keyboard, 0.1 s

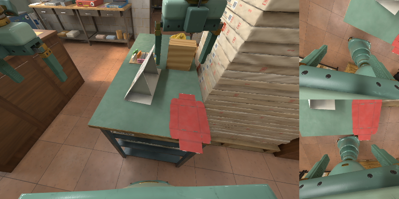R 82 156 274, 0 100 0, 100 0 3, 110. L -300 190 239, 0 100 0, 100 0 3, 110. Base. Head -2 50. Camera 590, 0 77 64, 100 0 0

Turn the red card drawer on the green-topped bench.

B 1 -25 1.9
